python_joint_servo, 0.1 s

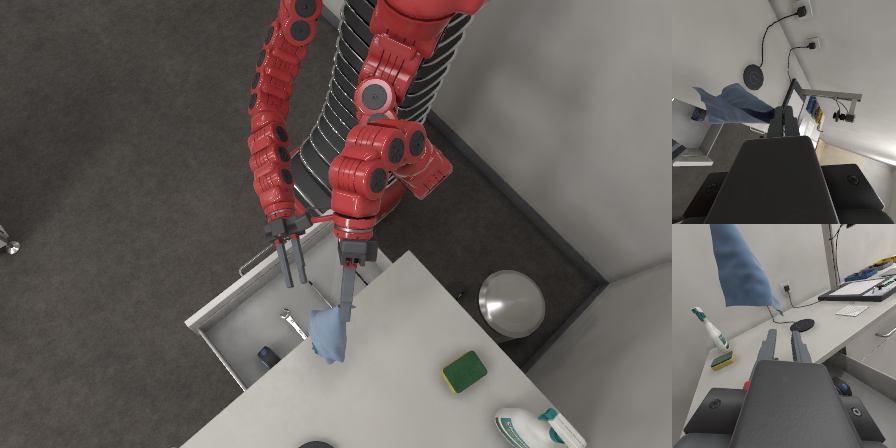R joints -61 9 16 18 69 -6 -15, 563 374 350, 45 89 -4, 80 -42 -42, 22. L joints 22 20 35 32 61 -40 135, 573 510 572, 56 59 -58, 39 42 82, 2. Torso joints 728. Camera 739 561 1395, -29 -21 -93, -75 66 9
right.servo_j([-1.064, 0.152, 0.274, 0.318, 1.206, -0.100, -0.256])
right.gripper.move(0.022)
left.servo_j([0.386, 0.352, 0.615, 0.556, 1.071, -0.694, 2.354])
left.gripper.move(0.002)
torso.move(0.728)

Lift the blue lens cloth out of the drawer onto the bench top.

right.servo_j([-1.037, 0.162, 0.231, 0.307, 1.244, -0.092, -0.576])
left.servo_j([0.376, 0.348, 0.621, 0.557, 1.057, -0.691, 2.364])
left.gripper.move(0.000)
